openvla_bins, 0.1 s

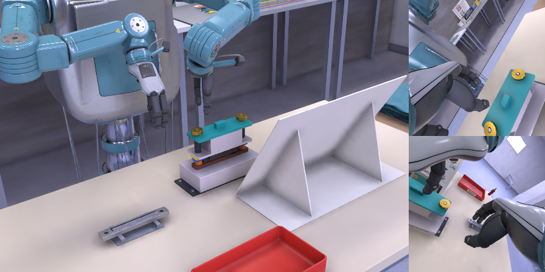R -117 -43 1266, 4 90 44, 36 40 -84, 44, tips 15 17 125, 23 76 125, 7 76 125. L 0 -81 1337, 3 90 44, 18 43 -88, 44, tips 15 -17 125, 24 -76 125, 6 -77 125. Base. Camera 713, -3 -90 -44

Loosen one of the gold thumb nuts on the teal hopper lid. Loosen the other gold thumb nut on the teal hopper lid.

128 128 128 128 128 128 117 128 128 128 128 128 128 128 128 128 128 128 128 128 128 128 118 128 128 128 128 128 128 128 128 128 137 144 129
